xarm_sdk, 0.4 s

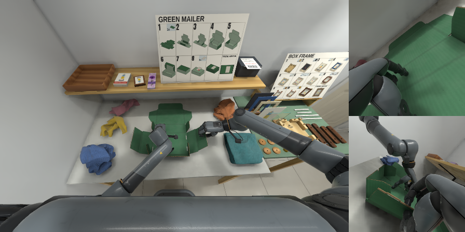R 446 -162 93, 0 44 -90, 10 90 43, 0, tips 17 34 107, 24 49 107, 6 45 71, -13 41 61. L 492 74 16, 1 0 -100, -99 -12 -1, 66, tips 14 9 123, 29 -103 125, 6 -44 73, -13 -41 65. Base. Head 0 53. Camera 122 -1 715, 60 0 -80, 0 -100 0
right.set_servo_cartesian([445.8, -162.2, 93.1, 154.3, -2.4, 175.0])
right.set_gripper_position(0)
right.move_thumb(17.2, 34.0, 107.0)
right.move_index(24.1, 48.7, 107.0)
right.move_middle(5.6, 44.9, 70.7)
right.move_ring(-13.3, 41.1, 61.2)
left.set_servo_cartesian([491.8, 74.2, 15.5, -179.4, 0.0, -83.0])
left.set_gripper_position(580)
left.move_thumb(13.9, 8.8, 122.5)
left.move_index(28.7, -102.5, 124.6)
left.move_middle(5.6, -43.9, 73.3)
left.move_ring(-13.2, -40.7, 65.1)
base.move(0.0, 0.0, 0.0)
head.move(0.0, 53.0)

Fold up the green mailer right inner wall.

right.set_servo_cartesian([446.7, -130.9, 104.1, 172.2, -0.8, 174.7])
right.move_thumb(21.1, 54.2, 95.8)
right.move_index(23.2, 33.3, 95.3)
right.move_middle(5.6, 45.8, 66.6)
right.move_ring(-13.3, 42.2, 56.7)
left.set_servo_cartesian([489.9, 75.4, 6.8, -179.0, 0.2, -82.8])
left.set_gripper_position(562)
left.move_thumb(17.1, 7.3, 123.2)
left.move_index(29.2, -101.4, 124.9)
left.move_middle(5.6, -43.9, 73.0)
left.move_ring(-13.2, -40.7, 64.6)
